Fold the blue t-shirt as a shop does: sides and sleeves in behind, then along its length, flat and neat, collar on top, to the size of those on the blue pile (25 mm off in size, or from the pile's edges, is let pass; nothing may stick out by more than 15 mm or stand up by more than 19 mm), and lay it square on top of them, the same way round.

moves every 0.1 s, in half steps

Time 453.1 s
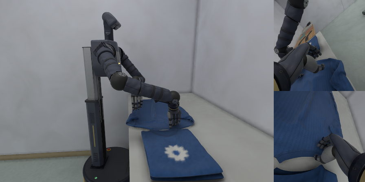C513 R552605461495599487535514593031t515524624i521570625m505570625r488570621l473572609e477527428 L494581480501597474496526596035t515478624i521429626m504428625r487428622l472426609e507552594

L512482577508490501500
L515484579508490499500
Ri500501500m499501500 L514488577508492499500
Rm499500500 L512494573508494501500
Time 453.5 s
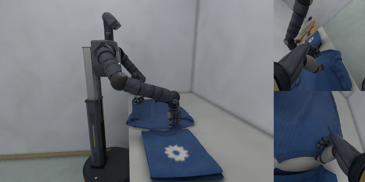C513 R553605461495599487535514593030t515524624i522569626m505569625r488570621l473572609e477527428 L497577495503598478489522597035t515478624i521429626m504428625r487428622l472426609e509552608

L512496567506494501500
L509498557504494500500e488502551
L505500534e486504529
Ri500502500 Le495502508
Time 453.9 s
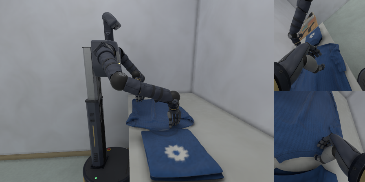C513 R552605461495599487535514593030t515524624i521569626m504569625r488570621l473572609e477527428 L499576509503598482485518597035t515478624i521429626m504428625r487428622l472426609e507552618

hold
hold
hold
Ri499501500
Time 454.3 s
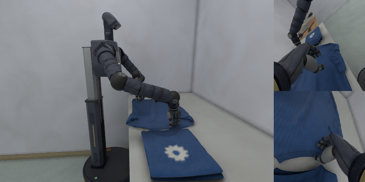C513 R552605461495599487535514593031t515524624i521569625m504569625r488570621l473572609e477527428 L499576509503598482485518597035t515478624i521429626m504428625r487428622l472426609e507552618

R502502500 L509500507502498500500t500492500i500506500m500508500r500506500l500508500
R506502500 L524502518502492502500t500489500m500511500l500510500
R512502501 L539504531502486502500t500493500i500506500m500505500r500506500l500505500
R516502503i500502501m500501501 L547506540502482500500t500496500i500506500m500504500r500506500l500503500
